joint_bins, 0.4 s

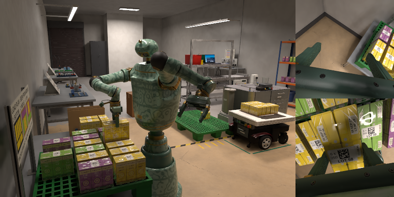R joints 91 5 -95 101 -130 103 79, 371 50 366, -1 0 -100, -23 -97 0, 75. L joints 129 26 88 135 56 131 -18, 220 559 514, 74 16 -66, 21 -98 0, 110. Torso joints 324. Base. Camera 983 1283 838, -56 -80 -22, -82 58 0

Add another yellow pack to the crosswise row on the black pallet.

149 175 141 175 145 142 120 145 128 128 128 128 128 128 128 255 128 128 128 128
